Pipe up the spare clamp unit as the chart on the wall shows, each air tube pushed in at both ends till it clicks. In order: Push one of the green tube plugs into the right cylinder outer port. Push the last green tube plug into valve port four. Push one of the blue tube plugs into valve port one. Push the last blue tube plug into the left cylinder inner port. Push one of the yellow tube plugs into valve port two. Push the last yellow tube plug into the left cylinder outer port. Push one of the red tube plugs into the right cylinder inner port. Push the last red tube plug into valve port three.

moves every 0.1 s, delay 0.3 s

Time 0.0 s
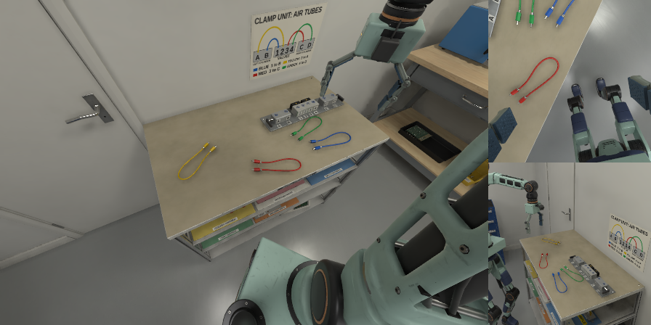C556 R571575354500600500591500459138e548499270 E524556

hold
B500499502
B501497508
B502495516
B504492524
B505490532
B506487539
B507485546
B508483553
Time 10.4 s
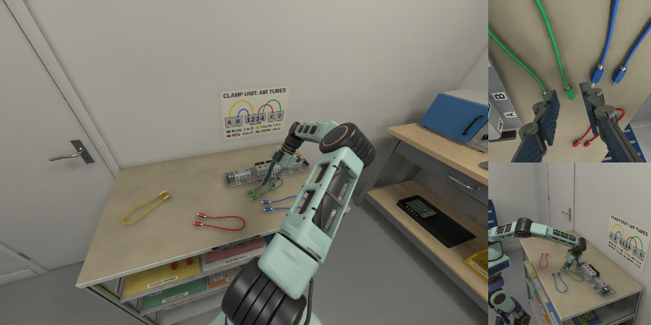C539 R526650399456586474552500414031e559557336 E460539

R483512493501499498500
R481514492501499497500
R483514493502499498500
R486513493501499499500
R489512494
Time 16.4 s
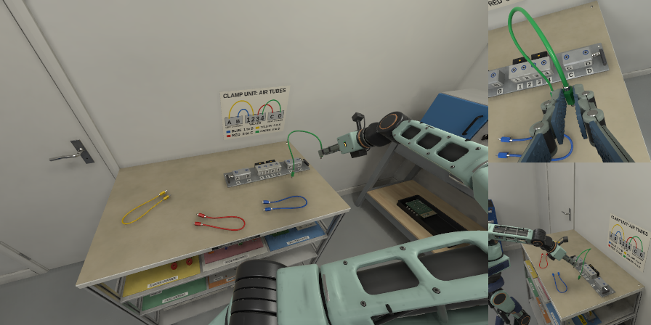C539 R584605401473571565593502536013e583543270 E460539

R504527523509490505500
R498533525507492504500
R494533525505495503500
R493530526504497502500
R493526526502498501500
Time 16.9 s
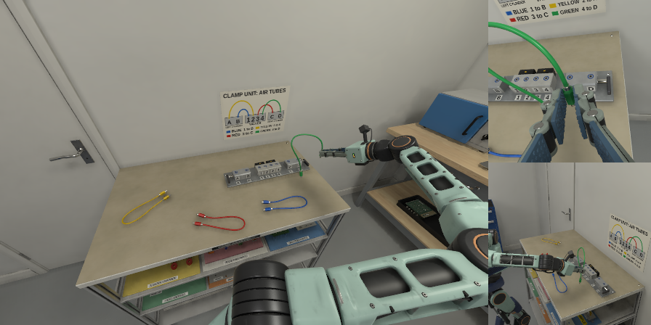C539 R589616413453553570583500556013e595574278 E460539

R492523526501499501500e495521527
R492520528
R492519529
R492518529
R492518529
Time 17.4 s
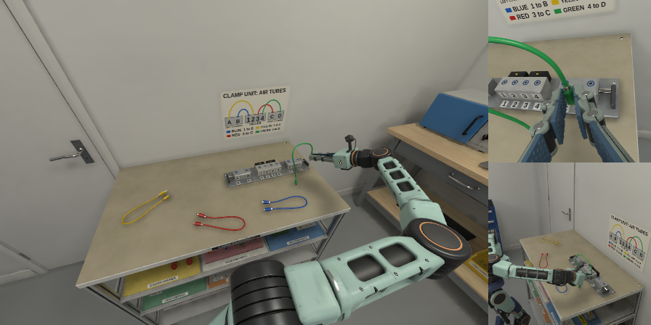C539 R586631427447548570579500561013e594590294 E460539

R494517526
R495515522
R496511516
R497507512
R499503506
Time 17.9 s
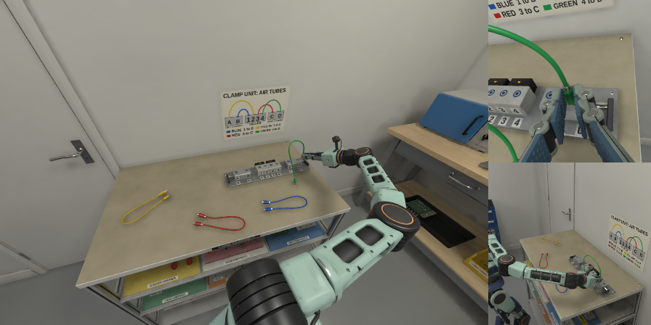C539 R582641442447548570579500561013e587597311 E460539

hold
hold
hold
hold
hold
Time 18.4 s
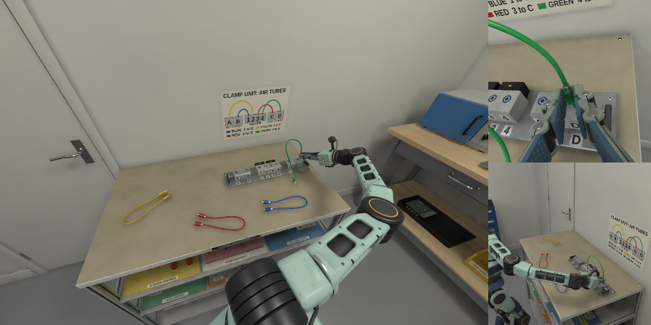C539 R581643447447548570580500560013e584599317 E460539

hold
hold
hold
hold
R498502504
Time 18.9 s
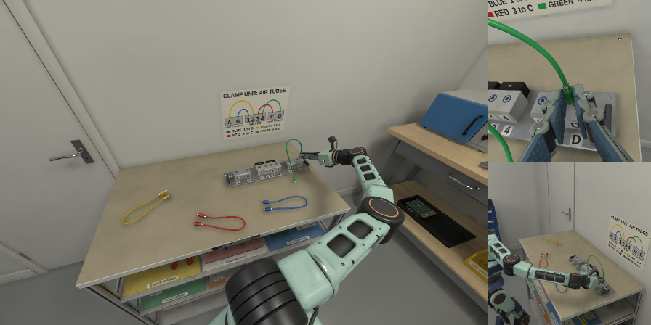C539 R581643446447548570580500560013e584599317 E460539

R497503508
R496503509
R498502507
hold
R500500501
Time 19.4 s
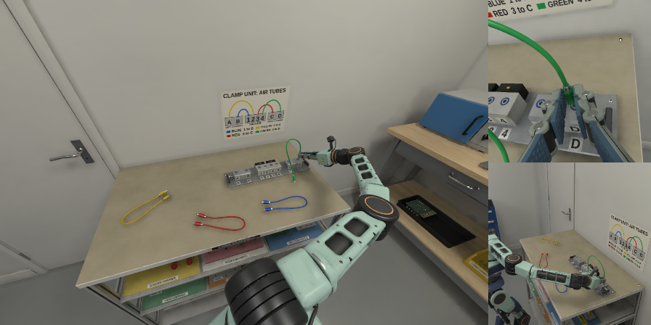C539 R580644449447548570580500560013e583599319 E460539

hold
hold
hold
hold
hold
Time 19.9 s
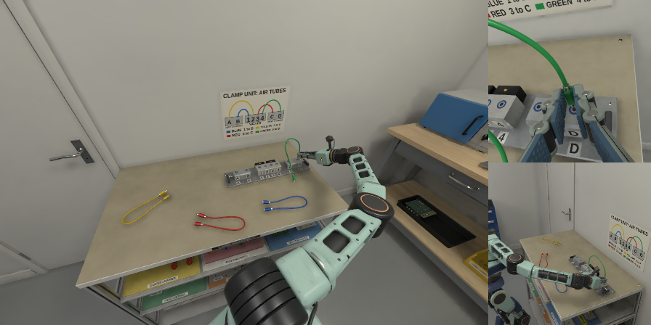C539 R579644450447548570580500560013e581600321 E460539

hold
hold
R500503500
R500507500
R500508500
R500506500
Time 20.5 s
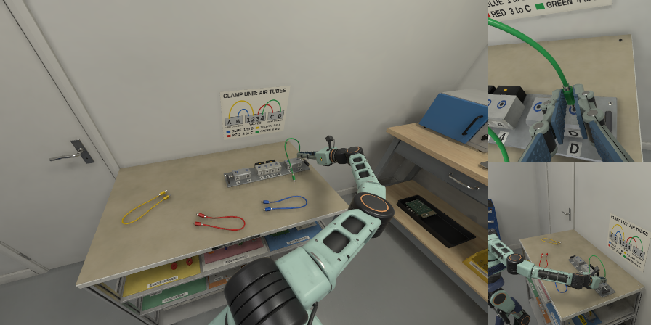C539 R579645450447548570580500560013e581600321 E460539

R500504500
hold
hold
hold
hold
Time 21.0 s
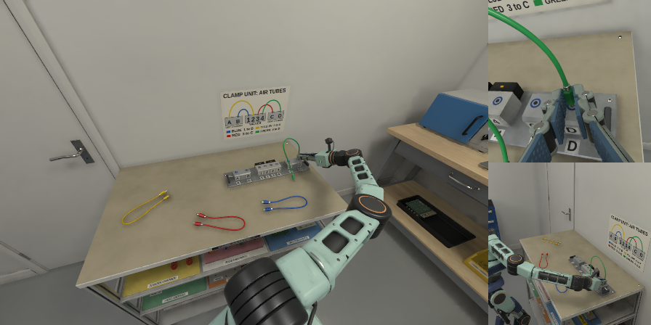C539 R580647450447547571580500560012e581601321 E460539

hold
hold
hold
R499505500
R499508500
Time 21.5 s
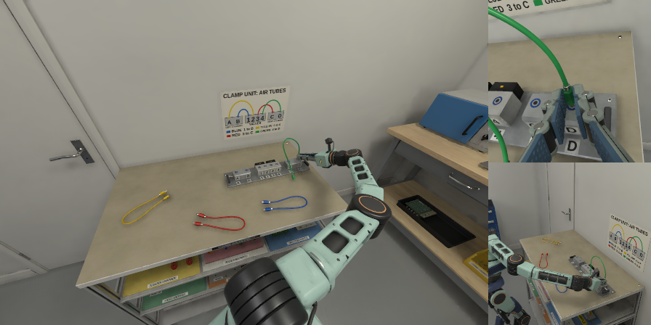C539 R580647450447547571580500560012e581602321 E460539

R500511500
R500511500
R500512500
R500513500
hold
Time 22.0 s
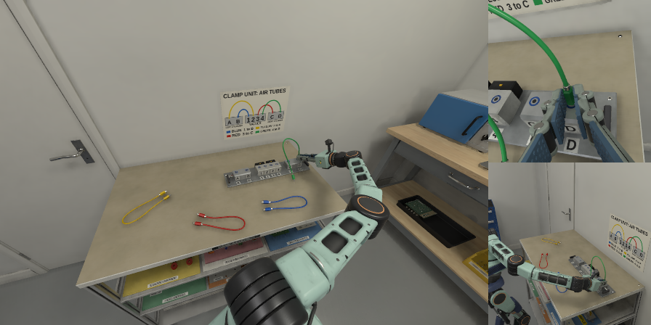C539 R580649450447546571580499560012e581603322 E460539

hold
R500507501
R500504501
R500501501
R500499501
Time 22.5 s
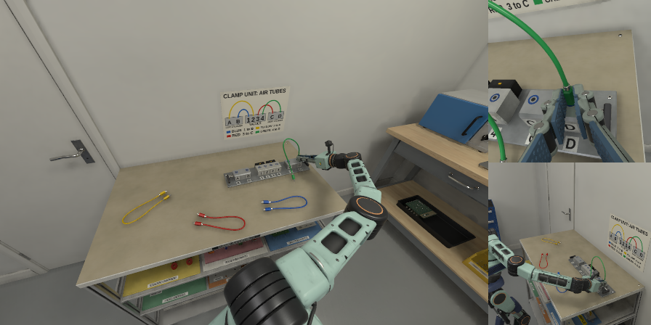C539 R580650450447546571580499560012e580604322 E460539

hold
R500499500
hold
hold
hold
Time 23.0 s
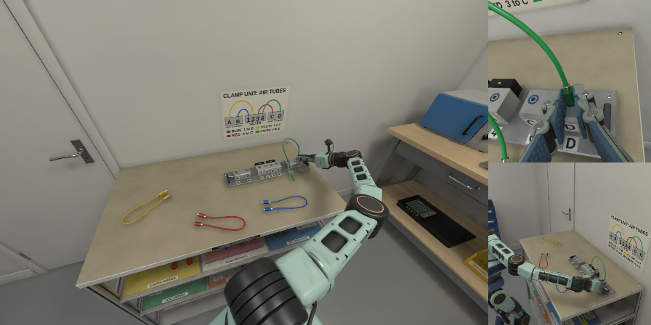C539 R580649450447548570580500560012e580602322 E460539

R500499500500500500515
R500499500500500500510
hold
hold
R501499499
R505494493
